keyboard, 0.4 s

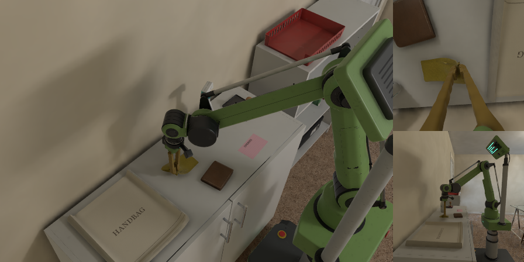R -42 1200 891, 0 100 1, -57 0 -82, 2. Camera 1258, 3 74 67, 100 -4 0

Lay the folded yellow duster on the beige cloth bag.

> a16 r24 s24 x2
